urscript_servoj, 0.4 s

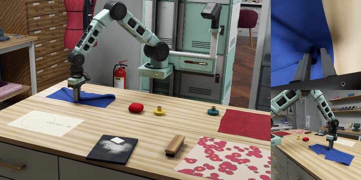R joints 35 44 0 99 0 38 55, 654 -422 20, 0 0 -100, 100 -1 0, 20. Torso joints 698. Camera 2324 608 724, -88 -36 -32, -39 92 3
servoj([0.6088, 0.7595, 0.0004, 1.7245, -0.0004, 0.6575, 0.9680])
rq_move(208)
set_torso([0.698])

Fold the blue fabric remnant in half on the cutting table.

servoj([0.6001, 0.7302, -0.0057, 1.7028, 0.0060, 0.7091, 0.9806])
